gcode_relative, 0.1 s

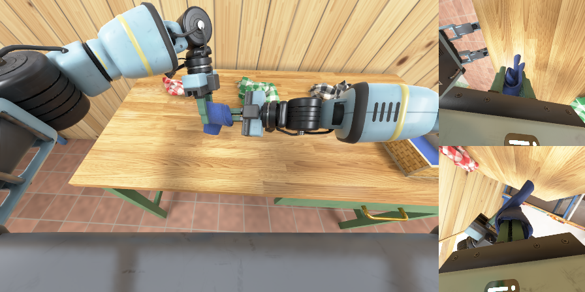R 518 -2 949, 29 91 -28, -81 8 -58, 4. L 525 34 934, -43 -13 -89, 86 -37 -36, 27. Base. Head 0 55. Camera 204 0 1243, 57 0 -82, 0 -100 0

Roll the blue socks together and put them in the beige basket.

T1 G91 G1 X0.0 Y0.0 Z0.0 A0.0 B0.0 C0.0 S2.0
T2 G91 G1 X0.0 Y0.0 Z0.0 A0.0 B0.0 C0.0 S34.9
